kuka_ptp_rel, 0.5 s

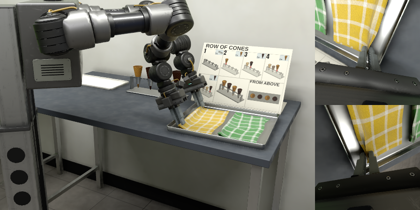R joints 99 -6 -127 104 -72 -14 148, 495 -92 877, 34 -26 -91, 72 -55 42, 9. L joints 95 17 -124 85 -37 -6 32, 640 99 877, 33 -26 -91, -72 55 -42, 6. Torso joints 756. Base. Camera 169 -1296 1369, 18 93 -32, 98 -19 0

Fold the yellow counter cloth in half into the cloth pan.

R: PTP_REL {A1 0.03, A2 -0.10, A3 0.04, A4 0.03, A5 -0.09, A6 0.04, A7 0.12}
R: GRIP(22.5)
L: PTP_REL {A1 -0.03, A2 0.10, A3 0.00, A4 0.07, A5 0.07, A6 -0.06, A7 -0.06}
L: GRIP(21.6)
